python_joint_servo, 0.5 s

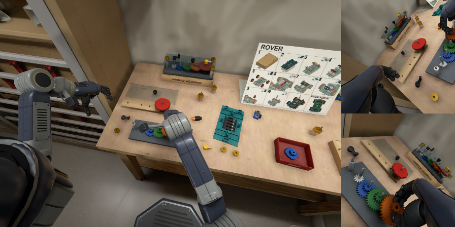R joints -64 21 24 91 -23 -75 21, 435 93 82, 0 0 -100, 96 29 0, 18, tips 15 31 124, 24 64 125, 6 64 124, -10 43 56, -22 42 51. L joints 79 37 -51 98 57 -90 -36, 439 387 163, 0 0 -100, -90 43 0, 90, tips 15 6 124, 24 -99 125, 7 -99 125, -10 -40 66, -21 -39 59. Torso joints 655. Base. Head 12 55. Camera 103 17 685, 56 12 -82, 21 -98 0
right.servo_j([-1.124, 0.368, 0.421, 1.586, -0.395, -1.316, 0.372])
right.gripper.move(0.018)
right.move_thumb(0.015, 0.031, 0.124)
right.move_index(0.024, 0.064, 0.125)
right.move_middle(0.006, 0.064, 0.124)
right.move_ring(-0.010, 0.043, 0.056)
right.move_little(-0.022, 0.042, 0.051)
left.servo_j([1.385, 0.650, -0.887, 1.717, 0.988, -1.579, -0.633])
left.gripper.move(0.090)
left.move_thumb(0.015, 0.006, 0.124)
left.move_index(0.024, -0.099, 0.125)
left.move_middle(0.007, -0.099, 0.125)
left.move_ring(-0.010, -0.040, 0.066)
left.move_little(-0.021, -0.039, 0.059)
torso.move(0.655)
base.move(0.000, 0.000, 0.000)
head.move(0.209, 0.961)

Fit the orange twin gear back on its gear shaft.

right.servo_j([-1.124, 0.356, 0.419, 1.567, -0.393, -1.289, 0.386])
right.gripper.move(0.003)
right.move_thumb(0.017, 0.046, 0.119)
right.move_index(0.022, 0.055, 0.122)
right.move_middle(0.006, 0.057, 0.122)
right.move_ring(-0.011, 0.042, 0.056)
right.move_little(-0.021, 0.042, 0.051)
left.move_thumb(0.015, 0.005, 0.124)
left.move_index(0.024, -0.100, 0.125)
left.move_middle(0.007, -0.100, 0.125)
left.move_little(-0.022, -0.039, 0.059)
head.move(0.208, 0.959)
